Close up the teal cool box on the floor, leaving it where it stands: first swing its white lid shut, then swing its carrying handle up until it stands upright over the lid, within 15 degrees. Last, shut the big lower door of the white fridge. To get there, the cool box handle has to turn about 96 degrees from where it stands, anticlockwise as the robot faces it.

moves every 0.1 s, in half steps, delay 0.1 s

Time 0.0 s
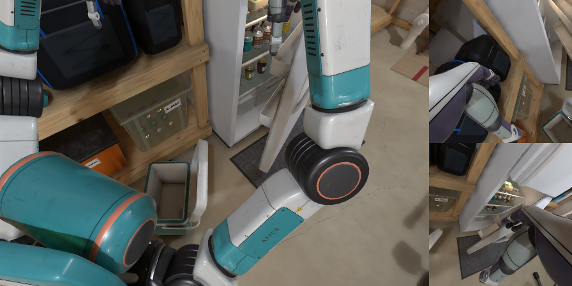C555 R530558356500600500514500599094t515490622i521603619m504605623r487605619l472601598e544579292 L433565395500600500487500401093t515510622i521397619m504395623r487394619l472398598e391581338

hold
R500504500 L500504500
R501518503e502516504 L501518503e496516507
R501532506e503532507 L501534506e494530510
R502546508497500501500e506542509 L500548507497500501500e489542514
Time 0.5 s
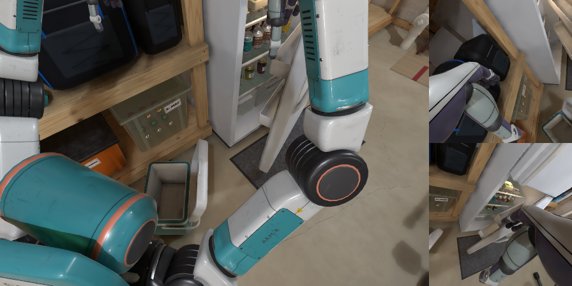C555 R530561357500600500514500599094t515490622i521603619m504605623r487605619l472601598e544580292 L433568395500600500486500401093t515510622i521397619m504395623r487394619l472398598e390583339

R501552503e514546504 L499552502e480544518
R498548499e516546500 L498548499e478542517
R500542500e511540502 L500542500e483538513
R500538500e508538502 L500538500e488534509
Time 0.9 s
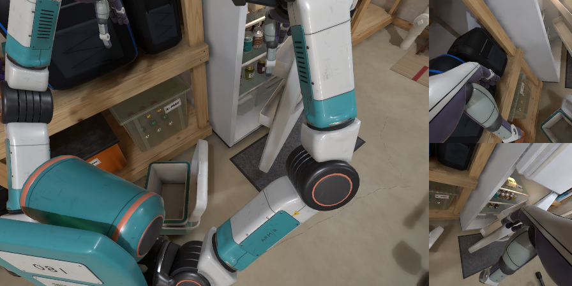C555 R530573358500600499514501599094t515490622i521603619m504605623r487605619l472601598e547590293 L433579396499600499486499401093t515510622i521397619m504395623r487394619l472398598e386593342

R499536497e505538503 L498536499e489534510
R498538499e505540503 L498538499e489536510
R500540500e507542504 L499538497e489536510
R501548510497500501500e507546511 L500538496e488536509
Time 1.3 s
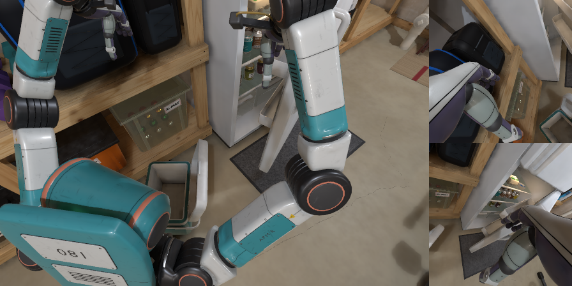C555 R530582358500600499514501599094t515490622i521603619m504605623r487605619l472601598e549599294 L433588396500600499486499401093t515510622i521397619m504395623r487394619l472398598e384601345

R503558523494500501500e505548522 L500534496e486534508
R504558528493500500500e503548525 L499530494e490530505
R503544523e497538524 L500520493501500498500e494524501
R501520510e494520513 L498504492e498512499
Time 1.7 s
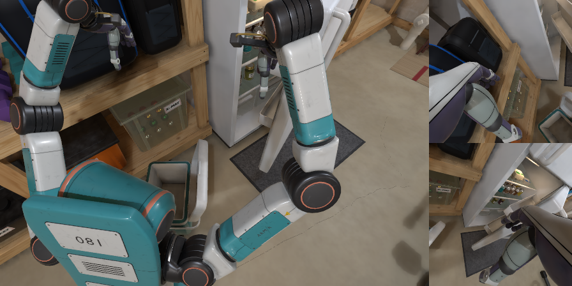C555 R531594363499600495514505599094t515490622i521603619m504605623r487605619l472601598e550609298 L433596395500600499486499401093t515510622i521397619m504395623r487394619l472398598e381608347

L497496493
R499496497500500500500 L500494493502500501500
R498500499
hold
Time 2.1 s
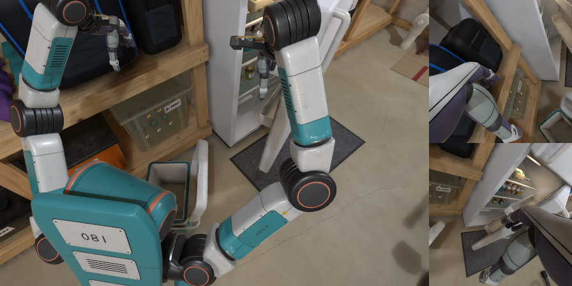C555 R531595363499600495514505599094t515490622i521603619m504605623r487605619l472601598e549612299 L433595394500600500486500401093t515510622i521397619m504395623r487394619l472398598e381609346

L502504501
L513524494501508503500
L530556490501520506500e472528516
L542580486503528507500e464536520
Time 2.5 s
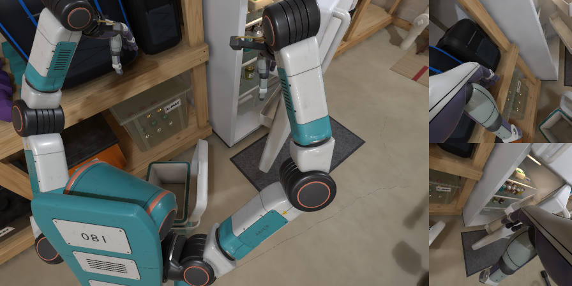C555 R531595364499600495514505599094t515490622i521603619m504605623r487605619l472601598e549612299 L435600394498600501482501402093t515510622i521397619m504395623r487394619l472398598e380611347

L546590479503532507500e469550528
L548596475503534507500e477554530
L549596478503534507500e477540519
L547594477501532506500e479538515
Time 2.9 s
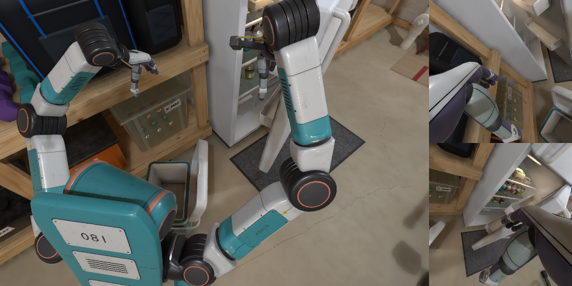C555 R531595364499600495514505599094t515490622i521603619m504605623r487605619l472601598e549612299 L445620390493600505459502409093t515510622i521397619m504395623r487394619l472398598e373621353

L548594475502532504500e487546520
L548596475502534504500e494548522
L546594474504534505500
L545592469504534505500
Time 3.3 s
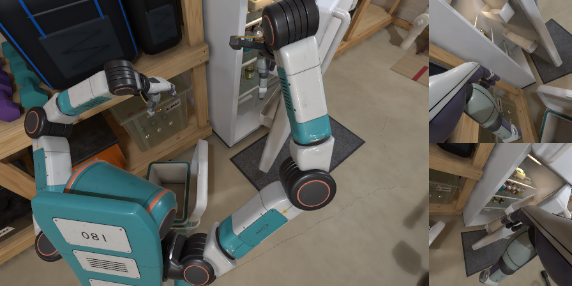C555 R531595364499600495514505599094t515490622i521603619m504605623r487605619l472601598e549612300 L456641385491599509437502423093t515510622i521397619m504395623r487394619l472398598e371630357

L544596471503534502500e508568526
L542596474503534502500
R499498502 L539594475503532502500
L541592471503532499500
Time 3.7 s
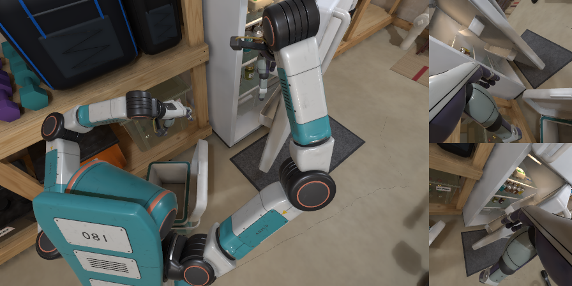C555 R531596364499600494514506599094t515490622i521603619m504605623r487605619l472601598e549612299 L466663379491598515419502442093t515510622i521397619m504395623r487394619l472398598e372643362

L539596470503534499500
L538598472503534499500
L542596470503532499500e512558507
R501500498 L539596470503532499500e514556504
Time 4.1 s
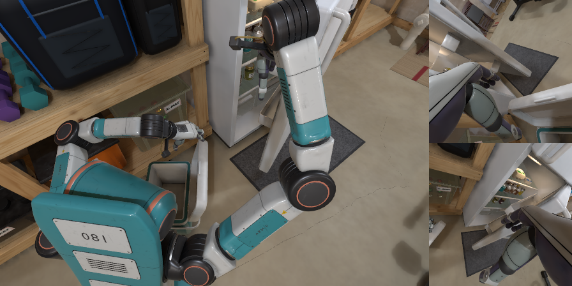C555 R531595364499600495514505599094t515490622i521603619m504605623r487605619l472601598e549612299 L474684373496598519407503464093t515510622i521397619m504395623r487394619l472398598e374657365

L537596471504532498500e511562502
L534598471502530497500e510566499
L532596470502530497500e509564496
L528586473502526497500e508556495
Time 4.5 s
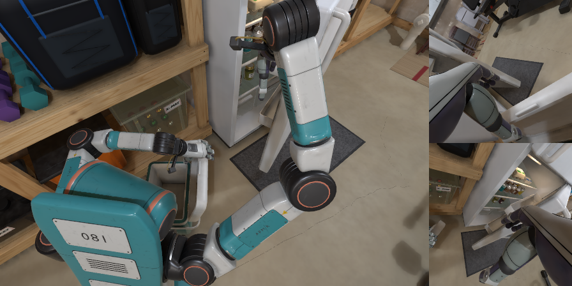C555 R531595364499600495514505599094t515490622i521603619m504605623r487605619l472601598e549612299 L483706366502598522401505487093t515510622i521397619m504395623r487394619l472398598e377671365

L524574477502522497500
L513546487501514498500
L503516495
hold
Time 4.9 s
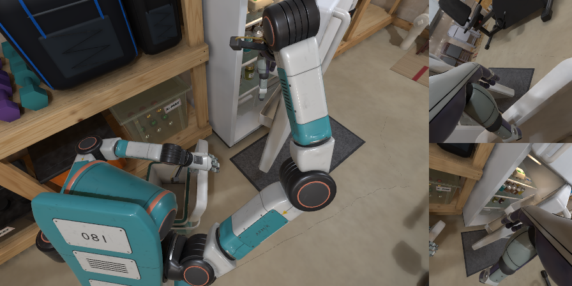C555 R531595364499600495514505599094t515490622i521603619m504605623r487605619l472601598e549612299 L487719362506597522400506501093t515510622i521397619m504395623r487394619l472398598e379681364

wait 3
R501498498
L499496502
hold
hold
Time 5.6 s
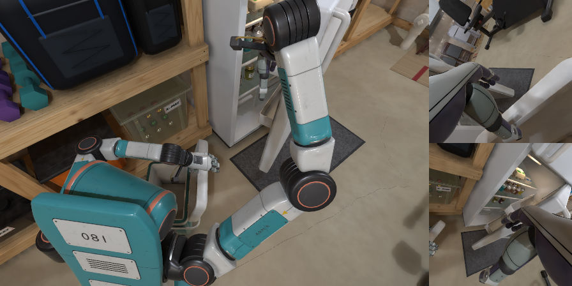C555 R531595364499600495514505599094t515490622i521603619m504605623r487605619l472601598e549612299 L487719362506597522400506501093t515510622i521397619m504395623r487394619l472398598e379681364

hold
L491532499
L484564500
R499500502 L481574500
L479564499501500498500t500498500i500501501m500502500r500502500l500501501
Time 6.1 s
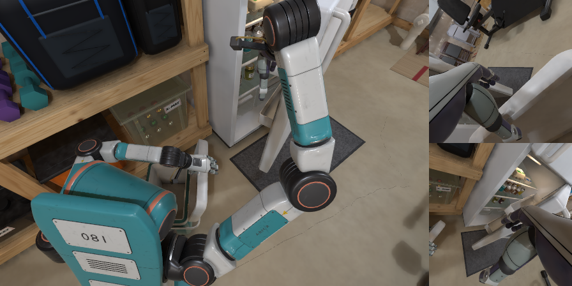C555 R531595364499600495514505599094t515490622i521603619m504605623r487605619l472601598e549612299 L485726362506597522400506501093t515510622i521397619m504395623r487394619l472398598e377685363

L471544498501500494500t500496501i500502501m500501500r500503500l500502501
L462522498502500489500t500487502i500506502m500504501r500506500l500504502
L440496498505498484500t500498500i500502501m500503500r500502500l500501501e416506469
L417482498506498478500t500498499i500501500m500505500r500504500l500502501e387498454
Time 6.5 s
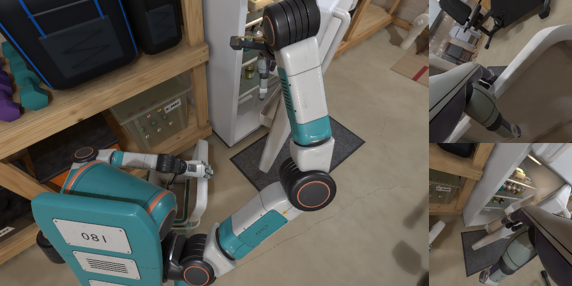C555 R531595364499600495514505599094t515490622i521603619m504605623r487605619l472601598e549612299 L479736362511597523401511501092t515505623i521398620m504397623r488398620l472401600e368692359

L399484497507496474500t500498498i500501500m500507499r500506500l500504502e368500433
L393490498505494473500t500493499i500501500m500510500r500509500l501507503
L391500499505494473500t500490500i501500500m500511500r500510500
L393508498506494471500t500490500i500499500m500510500r500497500l500506502
